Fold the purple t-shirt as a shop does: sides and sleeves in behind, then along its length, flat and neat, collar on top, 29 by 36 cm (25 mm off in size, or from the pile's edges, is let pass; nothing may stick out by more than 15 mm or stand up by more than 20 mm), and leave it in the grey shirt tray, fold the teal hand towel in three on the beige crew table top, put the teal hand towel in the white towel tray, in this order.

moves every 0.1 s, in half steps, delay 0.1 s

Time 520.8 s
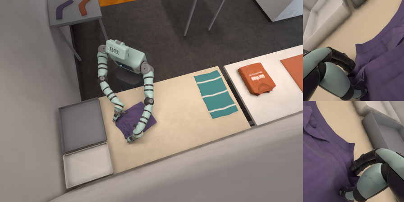C570 R431853331507599508435511425047t512511604i517570606m503571606e402797408 L467854282509599506582489556042t512487605i518433605m504433605e507807360

Rt500490500m500505500 Lt500508500
Rt501492500i500501500 Lt501505500
Rt501501500i500498500m500498500 Lt501498500i500502500m500502500
Rt501507500i500496500m500498500 Lt501487499i500507499m500503499
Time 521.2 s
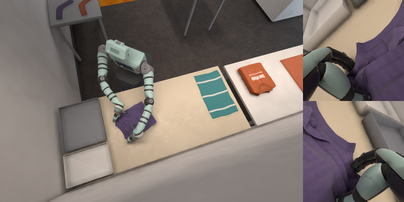C570 R431854331507599508435511425058t512503604i518574606m503574605e402797408 L467854282509599506582489556050t513494604i518431605m504431605e507807360

R500500506t502523498i499488499m500493499 Lt502473496i500515498m500508499
Rt503535493i499479497m500489498 Lt503464489i499522495m500512497
Rt503535490i499478495m500486497 Lt502476493i499515497
R498500504t502524492i500485496m500489498 Lt500490497i500507498m500507499
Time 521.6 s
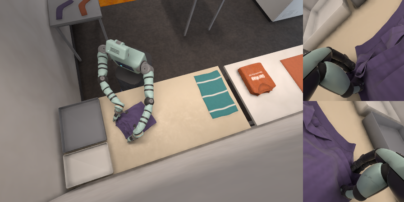C570 R431854331507599508435511425015t514531601i517555603m503563603e401797408 L467854283509599506582489556008t514466600i517448603m504442603e507807360

Rt500505499i500497500m500496500 Lt500500501i500501500m500501501
Rt499488504i501506502m500503502 Lt499511503i500494501m500495502
Rt499479505i501512502m500507502 Lt499518504i500489502m500492502
Rt499477504i501512502m500507502 Lt499518503i501489502
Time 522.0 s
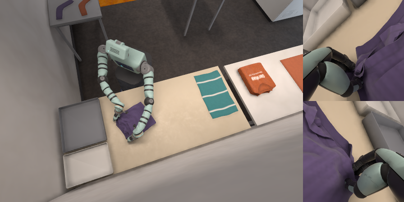C570 R431854331507599508435510425027t513523603i518562605m503564605e401797408 L467854282509599506582489556026t513478604i517440605m504438605e507807360

R500500506t499480502m500505501 Lt499515502
Rt500485500i500503500m500504500 Lt500511500i500498500
Rt500489500m500503500 Lt500507500
Rt501500501i500498500m500498501 Lt500499500i500503500m500502500
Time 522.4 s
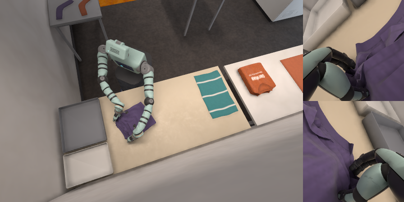C570 R431854331507599508435510425046t512508604i518566605m503567605e401797408 L467854282509599506582489556041t512490604i518436605m504436605e507807360

Rt501514499i500493499m500497500 L501496507t501490500i500504500m500501500
Rt502528495i499485497m500493498 Lt502477496i500511498m500505499
Rt504538488i499479494m500489497 Lt503467490i499518495m500509497
Rt503528490m500489497 Lt503471489i499518494m500511497
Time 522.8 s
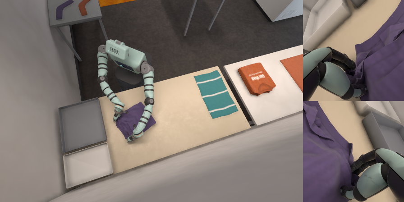C570 R431854332507599508435510425007t514534600i517551602m503558603e401797408 L467854283509599506582489556008t514466600i517448603m504443603e508808360

Rt502514496i500491498m500492499 Lt501483493i500512496m500509498
R500498506t501503500i500495500m500496501 Lt500493498i500507499m500504500
Lt501491497i500508498m500503500
Rt500500501i500496500 Lt500494499i500507499m500502501
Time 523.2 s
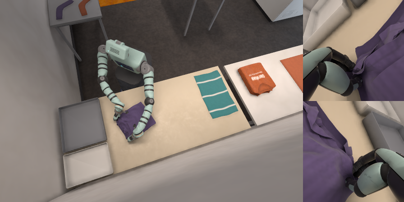C570 R431854332507599508435510425006t514534601i517551604m503554604e401797408 L467854283509599506582489556005t514466601i517448604m504448603e508807360

Rt500500501i500497500m500498500 L501498504t500493498i500508498m500503500
R500500506t500499501i500498500 Lt500491498i500509498m500504500
Rt500498501i500499500 Lt500494498i499507498
Rt500497501m500499500 Lt499497500i500505499m500502500
Rt500499501i500498500 Lt499495499i500506499m500503500
R500500506t501508497i500492497m500496499 Lt500489496i500510497m500505498
Rt502518492i499486494m500492497 Lt501487495i499511496
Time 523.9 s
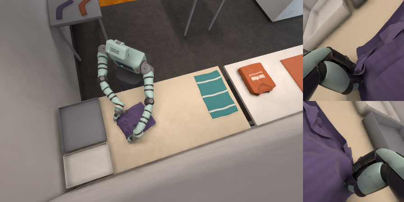C570 R432854332507599508435510425006t513532602i518550604m503553604e401797408 L467854282509599506582489556005t514467603i518449605m503449605e508807360

Rt502519491i499486494m500492497 Lt500490496i499509497
Rt503522489i499484493m501492497 Lt500488495i499511496m500505498
Rt504524487i499482492m501492497 Lt502478490i499517493m501508497
Rt504525486i500481491m501491496 L501496507t503473485i499521490m501510495
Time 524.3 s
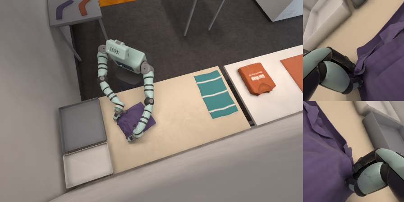C570 R432854332507599508435510425003t514534602i519549604m504550604e401797408 L467854283509599506582489556004t514466603i517449605m503450604e508807360

Rt503526486i498480491m500490496 Lt503473484i500522490m501510495
R500500506 Lt503473484m500511495
Rt504527485i500479490m500490496
Lt503473484i499523489
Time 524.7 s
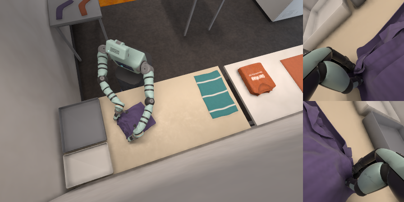C570 R432854332507599508435510425002t513534602i516549604m504550604e401797408 L467854283509599506582489556003t515465602i517449605m503451604e508808360

Lt503472484
Rm500490496 Lm501511495
Li498523489
hold
Ri500478490
Rm501489495
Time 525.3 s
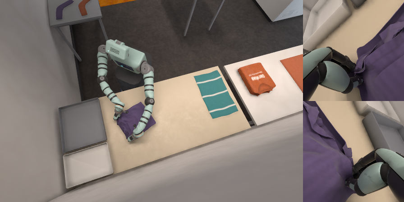C570 R431854332507599508435510425002t513534602i517548605m503549604e401797408 L467854283509599506582489556002t515465603i518449605m504451605e508808360

Rt504528484i500478489
Rt504529484
hold
R500494506498500501500i499478489 L501492504497500503500
R501482507495500504500 L501480504497500505500
R501472507494498505500m501489495 L502472506495498507500
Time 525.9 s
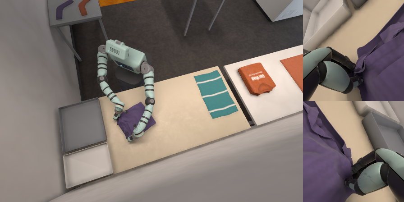C570 R432852332506600506435508425002t513534603i518548605m503549605e400796408 L468852283507600505582492556002t515465603i518449605m504451605e510808361

R501468507494498505500 L501466507494500508500i499524489
R501468507494498505500t504529483 L502466509495500510500
R500468506492498507500m499488494 L502468509497500508500
R501470504492498507500i498477488 L502470506495500507500t503471483
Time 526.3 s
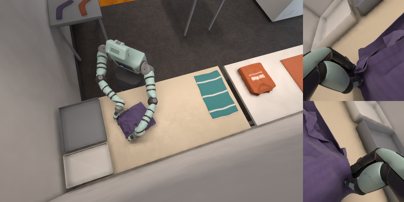C570 R432845332500600500436500423002t513534603i518549605m503549605e398792408 L468845283500600500583500556002t515466603i516449605m504452605e517808361

R501470504494498505500 L502470506495500507500i500524488m500511494
R501470507494498505500 L502468506495500507500e514490501
R501468507494500505500m502489495 L502468506494500508500
R500476506495500504500 L502476506495500507500
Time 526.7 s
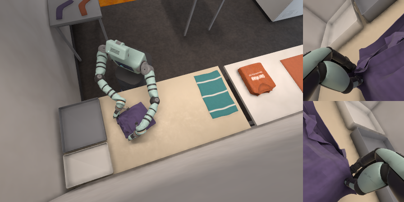C570 R432840333497600496437495423001t513534603i518549605m502548605e397789408 L468840283496600496583506556002t515466603i517450605m505452605e522806362

R501488504 L501486504
Rt504530483
hold
R498496504
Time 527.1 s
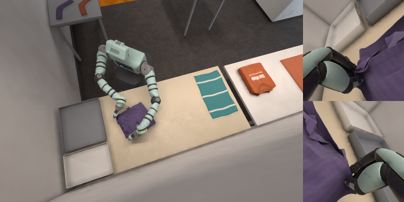C570 R433839333496600495437494423001t514535603i518549605m503548605e397788408 L468839283494600496582507556002t515466603i517450605m505452605e522806362

L498496504
Ri498476488m501488494
R498496504 L498498501
hold
R498496504
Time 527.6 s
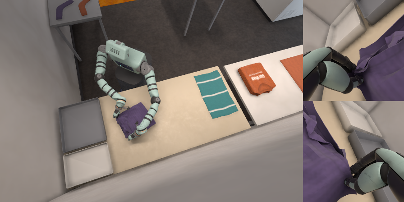C570 R433839333496600495437494422001t513534603i517549606m502548605e397788408 L468839283494600496582507556002t515466603i517450605m505452605e522806362

hold
hold
R501474507495498504500 L502474506497498505500
R502454509492498507500 L502454506495498510500
R503448510491498508500 L504446507494498508500
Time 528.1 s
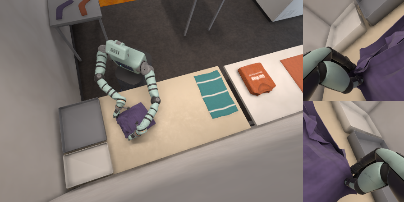C570 R433835333494600493438491422001t513534603i517549606m502548605e396785408 L468836283492599494582510557002t515466603i517449605m505452605e524805363

R505450509491498508500e505468506 L505448506492498509500
R504450507490498506500e504470505 L504450505493498511500
R502450509490498506500 L504450505493498511500
R502452509492498507500i499475487 L501452504492498509500
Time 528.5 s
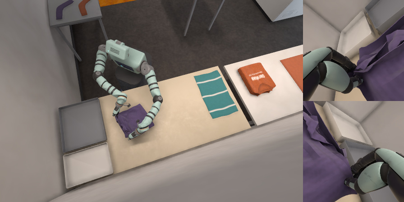C570 R434824334489598485440481422001t513535603i517549606m502548605e396778409 L469825283485598489580519557002t515465603i517449605m505452605e528802364

R501450507492498507500 L501450504492498509500
R501450507491496508500 L501450507495498510500
R501452507491496508500 L501450507495498510500
R501454507491498508500 L502450506492498509500
